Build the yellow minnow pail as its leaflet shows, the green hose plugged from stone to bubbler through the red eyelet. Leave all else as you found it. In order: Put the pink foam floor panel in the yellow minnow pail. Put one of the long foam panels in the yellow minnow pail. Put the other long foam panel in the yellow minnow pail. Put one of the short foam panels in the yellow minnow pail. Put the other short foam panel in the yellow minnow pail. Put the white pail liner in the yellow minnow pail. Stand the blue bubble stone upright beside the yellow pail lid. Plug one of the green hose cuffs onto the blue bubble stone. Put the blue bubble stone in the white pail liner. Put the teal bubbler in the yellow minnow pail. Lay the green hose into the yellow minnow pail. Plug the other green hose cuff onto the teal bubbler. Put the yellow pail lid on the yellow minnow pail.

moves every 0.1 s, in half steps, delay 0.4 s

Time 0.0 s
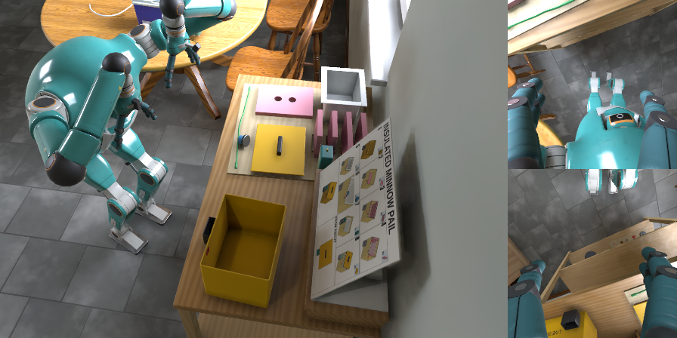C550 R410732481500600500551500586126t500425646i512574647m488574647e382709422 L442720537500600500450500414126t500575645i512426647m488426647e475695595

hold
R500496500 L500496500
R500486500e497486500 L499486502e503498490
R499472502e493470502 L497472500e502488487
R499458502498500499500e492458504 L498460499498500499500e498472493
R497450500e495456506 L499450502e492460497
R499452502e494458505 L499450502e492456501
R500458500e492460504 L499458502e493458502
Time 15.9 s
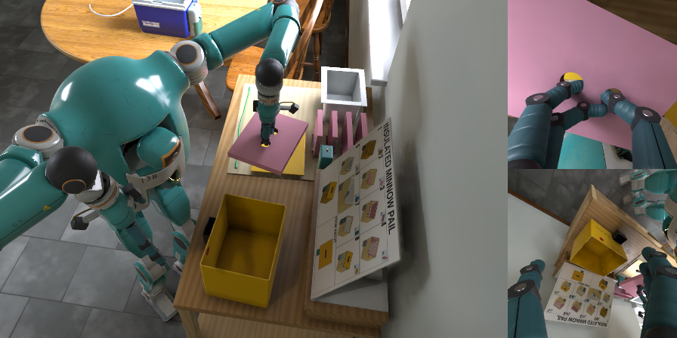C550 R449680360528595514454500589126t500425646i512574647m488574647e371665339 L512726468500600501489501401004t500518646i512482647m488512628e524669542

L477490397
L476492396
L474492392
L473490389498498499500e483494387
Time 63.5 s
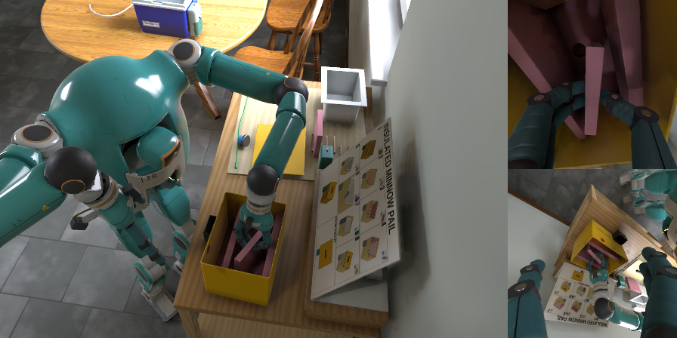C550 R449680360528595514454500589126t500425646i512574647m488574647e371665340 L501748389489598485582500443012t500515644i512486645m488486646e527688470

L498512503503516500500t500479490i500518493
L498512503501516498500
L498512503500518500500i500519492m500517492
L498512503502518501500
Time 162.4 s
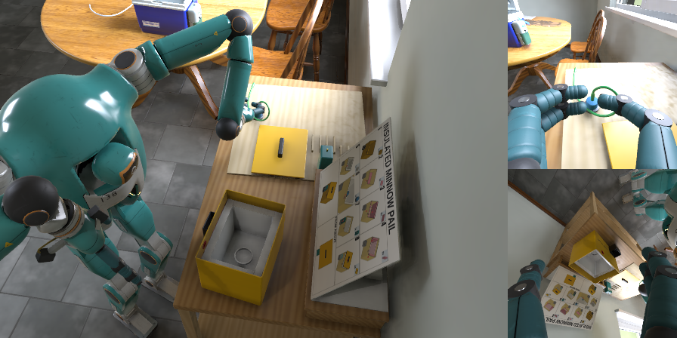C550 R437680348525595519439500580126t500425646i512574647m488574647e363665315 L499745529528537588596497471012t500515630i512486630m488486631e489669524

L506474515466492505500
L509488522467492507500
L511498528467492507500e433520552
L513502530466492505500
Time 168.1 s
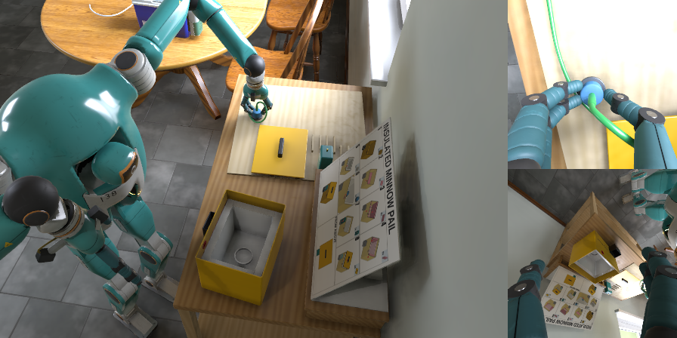C550 R437680348525595519439500580126t500425646i512574647m488574647e363665315 L505771545505598517596500473027t500523646i512479647m488479647e450667563

Lm500508498
hold
L503498500
L510492500
L516482502
L516470502e496492499
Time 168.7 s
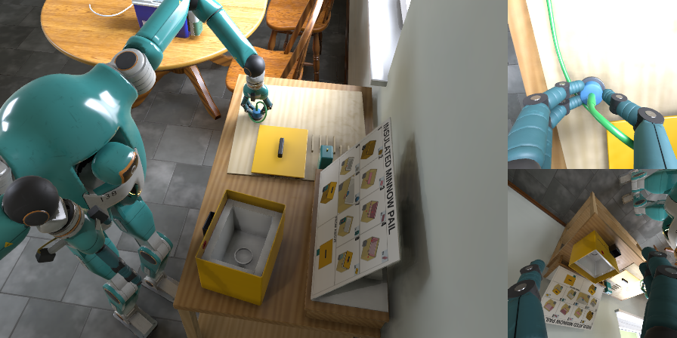C550 R437680348525595519439500580126t500425646i512574647m488574647e363665315 L505771545505598517596500473023t500521645i512481646m488480647e450667563

L512460501
L508444499t500489497i500508498m500510497
L508426496t500488496
L505422496t500487495i500509497m500511496
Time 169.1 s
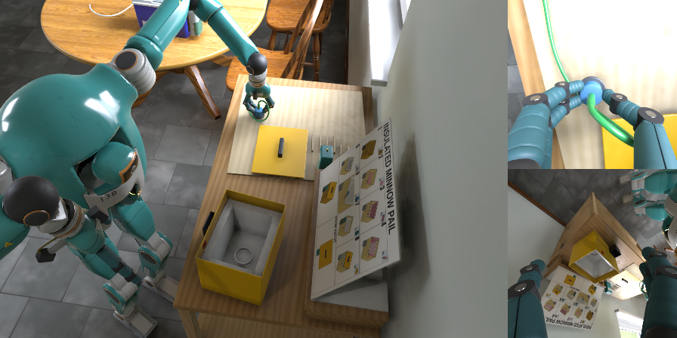C550 R437680348525595519439500580126t500425646i512574647m488574647e363665315 L507768545505598517596500473023t500521645i512481646m488480647e450667563

L505426496
L505440496
L502458497
L501478498e495506504
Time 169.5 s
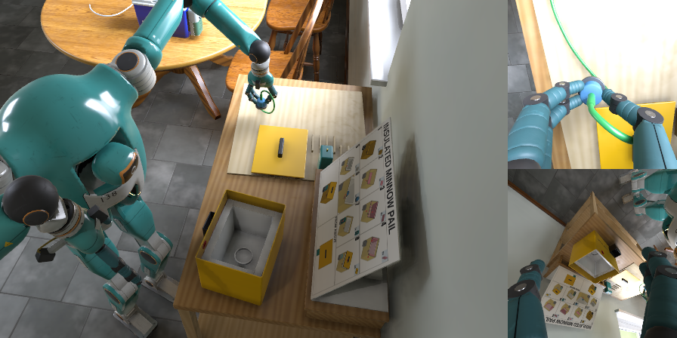C550 R437680348525595519439500580126t500425646i512574647m488574647e363665315 L509755545505598517596500473023t500521645i512481646m488480647e446665564

hold
hold
hold
hold
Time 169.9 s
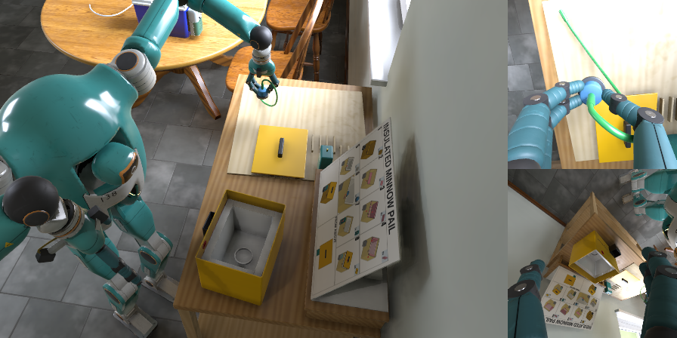C550 R437681348525595519439500580126t500425646i512574647m488574647e363665315 L510743544505598517596500473022t500520645i512481646m488480647e442665566

hold
hold
hold
hold
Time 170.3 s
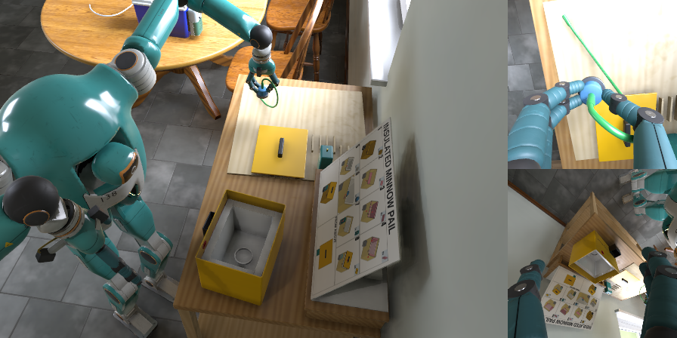C550 R437681348525595519439500580126t500425646i512574647m488574647e363665315 L510743544505598517596500473022t500520645i512481646m488480647e442665566

hold
hold
hold
hold
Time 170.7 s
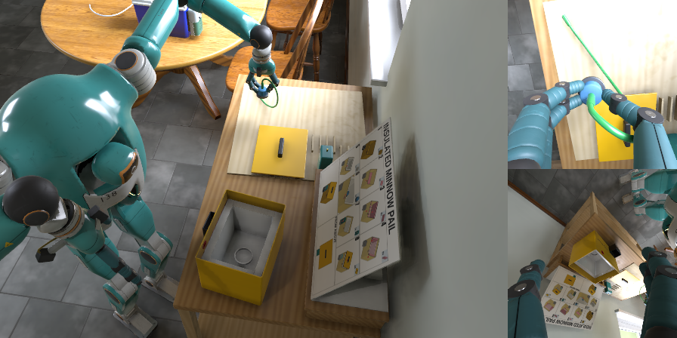C550 R437680348525595519439500580126t500425646i512574647m488574647e363665315 L510743544505598517596500473022t500520645i512481646m488480647e442665566

hold
hold
hold
hold
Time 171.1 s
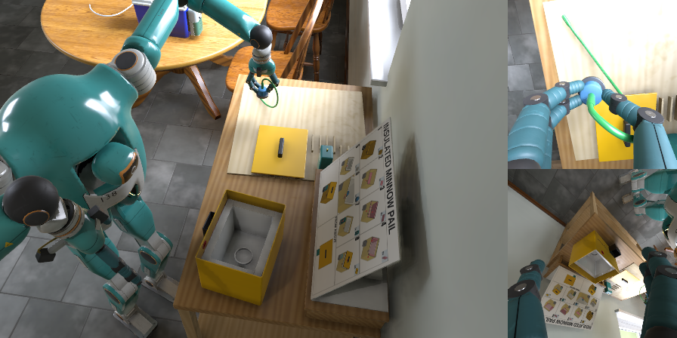C550 R437680348525595519439500580126t500425646i512574647m488574647e363665315 L510743544505598517596500473022t500520645i512481646m488480647e442665566

hold
hold
hold
hold
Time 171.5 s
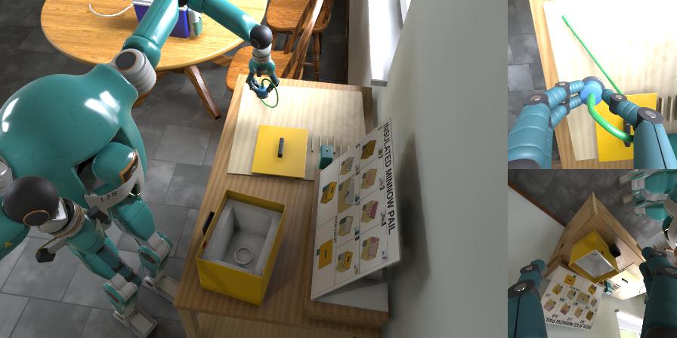C550 R437680348525595519439500580126t500425646i512574647m488574647e363665315 L510743544505598517596500473022t500520645i512481646m488480647e442665566

hold
hold
hold
hold
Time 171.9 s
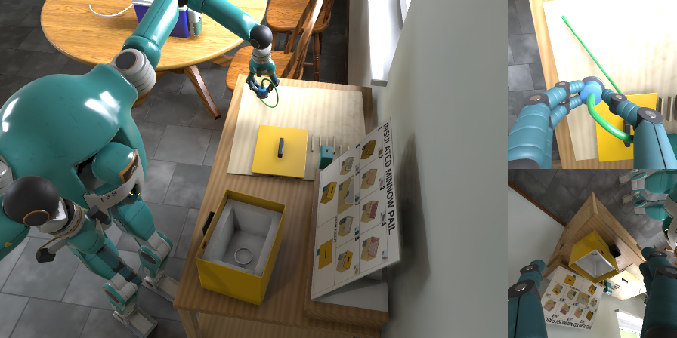C550 R437680348525595519439500580126t500425646i512574647m488574647e363665315 L510743544505598517596500473022t500520645i512481646m488480647e442665566

hold
hold
hold
hold
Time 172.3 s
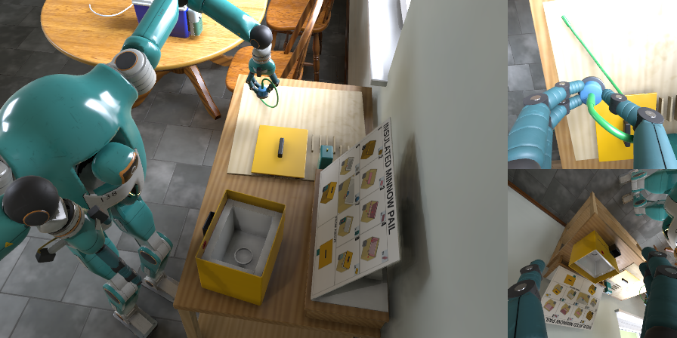C550 R437680348525595519439500580126t500425646i512574647m488574647e363665315 L510743544505598517596500473022t500520645i512481646m488480647e442665566

hold
hold
hold
hold
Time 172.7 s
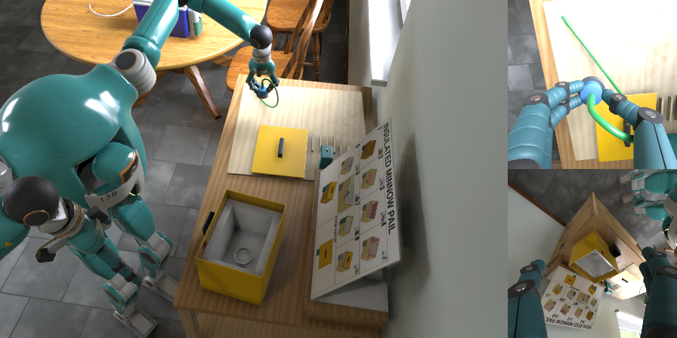C550 R437680348525595519439500580126t500425646i512574647m488574647e363665315 L510743544505598517596500473022t500520645i512481646m488480647e442665566

hold
hold
hold
L500496487500494500500
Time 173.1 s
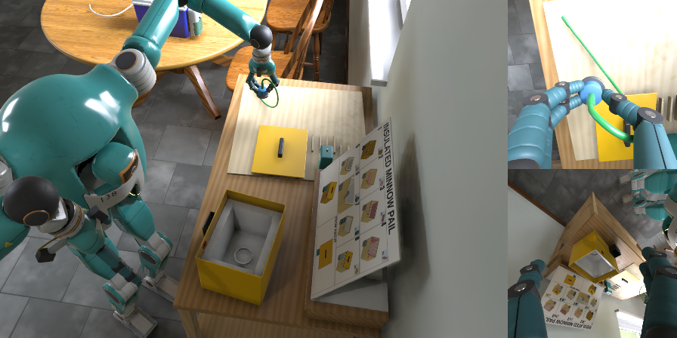C550 R437680348525595519439500580126t500425646i512574647m488574647e363665315 L510743544505598517596500473022t500520645i512481646m488480647e442665566

L501492473500486500500
L498488456500476500500
L498486443500468500500
L497484435500464500500
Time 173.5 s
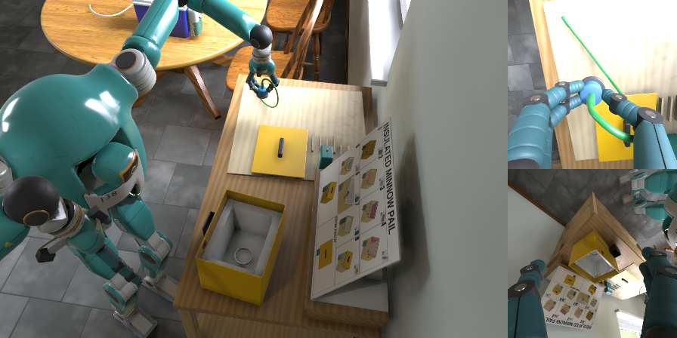C550 R437680348525595519439500580126t500425646i512574647m488574647e363665315 L510743544505598517596500473022t500520645i512481646m488480647e442665566

L498484433500464500500
L499482432499464502500
L499482432499462502500
L496482432500462500500
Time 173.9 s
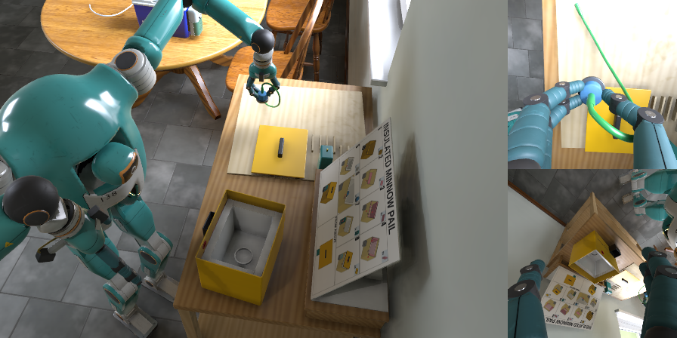C550 R437680348525595519439500580126t500425646i512574647m488574647e363665315 L509741534502598517600500492022t500520645i512481646m488480647e447665564

L496484432500462500500
L496484432500462500500
L499484432500462500500
L498484433500462500500
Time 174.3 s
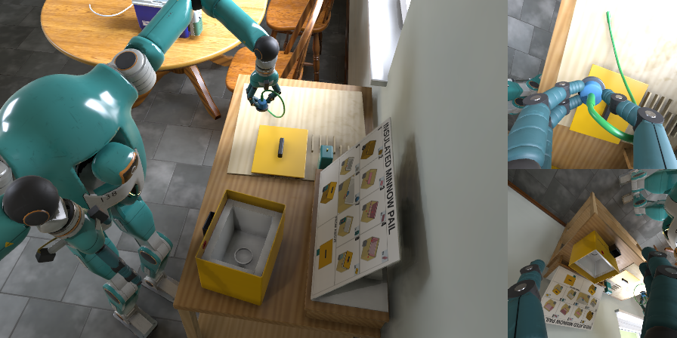C550 R437680348525595519439500580126t500425646i512574647m488574647e363665315 L509737519497598517598500520022t500520645i512481646m488480647e456664559

L496482432500462500500
L496482432499464502500
L498484433497464500500e533492463
L498484433498462499500e532488461
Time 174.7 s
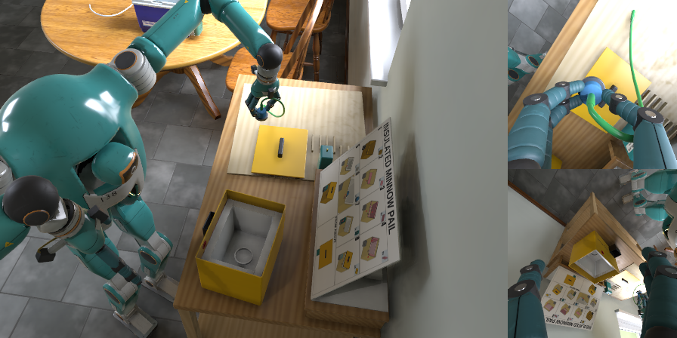C550 R437680348525595519439500580126t500425646i512574647m488574647e363665315 L508734505492598516589500546022t500520645i512481646m488480647e465664553

L495482434500462500500e530488460
L495486434502462501500
L498484433500464500500
L498480433498464499500
